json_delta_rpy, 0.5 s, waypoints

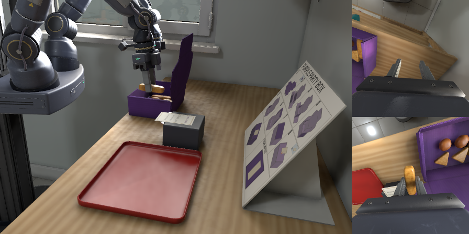R 476 -217 135, 16 -7 -98, 40 92 0, 26. L 498 219 109, 17 -1 -99, 1 100 0, 50. Base. Camera 509 -1215 437, 5 92 -38, 100 -4 5

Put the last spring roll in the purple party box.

{"right": {"position": {"x": -8.8, "y": 90.1, "z": -62.8}, "rotation": {"roll": 0.2, "pitch": 0.0, "yaw": 7.0}, "grip": 0.22}, "left": {"position": {"x": -0.1, "y": 0.4, "z": -0.1}, "rotation": {"roll": -0.1, "pitch": 0.0, "yaw": 0.0}}}
